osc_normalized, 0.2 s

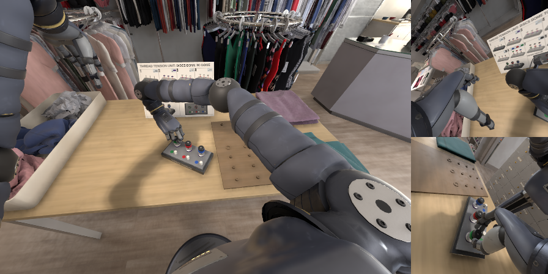R 548 -115 89, 0 0 -100, -92 -39 0, 24, tips 15 27 124, 24 65 125, 6 66 125, -10 40 66, -21 39 59. L 609 47 378, 0 0 -100, -100 0 0, 96, tips 15 12 123, 21 -106 124, 4 -106 125, -13 -107 122, -28 -104 102. Base. Camera 120 -37 546, 59 -32 -74, -47 -88 0

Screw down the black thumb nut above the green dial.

[0.000, 0.000, 0.000, 0.000, 0.000, 0.000, 0.89, 0.006, 0.041, -0.012, -0.006, -0.012, -0.006, -0.001, -0.011, -0.006, 0.000, 0.005, -0.010, -0.001, 0.007, -0.012, 0.000, 0.000, 0.000, 0.000, 0.000, 0.000, -1.00, 0.000, 0.000, 0.000, 0.000, 0.000, 0.000, 0.000, 0.000, 0.000, 0.000, 0.000, 0.000, 0.000, 0.000, 0.000, 0.000, 0.000, 0.000]
